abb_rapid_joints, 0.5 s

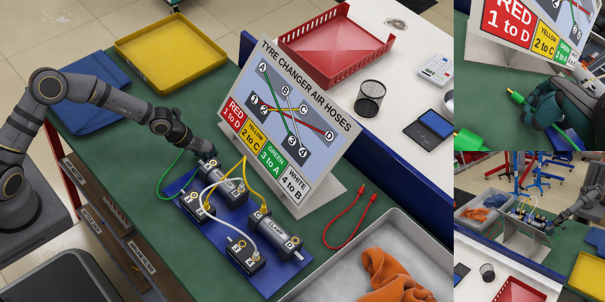R joints 156 -53 132 92 33 14 30, 601 -157 3, 18 4 -98, 57 -82 7, 0, tips 14 31 91, 16 46 92, 6 36 62. Torso joints 529. Base. Camera 0 -925 1315, 40 45 -80, 78 -63 4
MoveAbsJ [155.8,-52.5,132.1,92.5,33.0,14.5,29.6], vmax, fine, tool0;
g_MoveTo 0.0;
Set_thumb [14.2,31.4,91.2];
Set_index [16.0,46.4,92.4];
Set_middle [5.6,36.3,61.5];
Set_torso [528.9];
Set_base [0.0,0.0,0.0];

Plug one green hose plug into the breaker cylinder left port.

MoveAbsJ [155.3,-51.8,131.3,92.5,32.7,15.3,29.6], vmax, fine, tool0;
Set_thumb [15.1,39.5,87.2];
Set_index [16.7,39.3,88.3];
Set_middle [5.7,36.3,55.7];
